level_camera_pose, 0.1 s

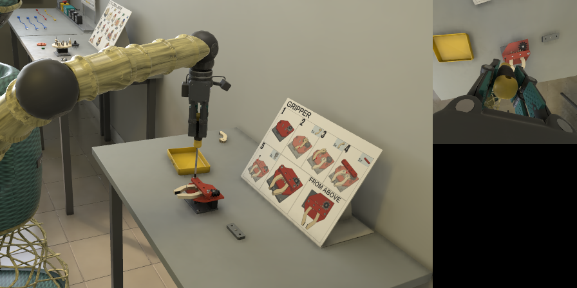R -15 537 1297, 1 100 0, -3 0 -100, 31. Base. Camera 769, 3 41 91, 100 -7 0
R496634574501600500497500400031 B500500500

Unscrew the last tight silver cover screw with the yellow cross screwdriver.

R496633574500600500492500400001
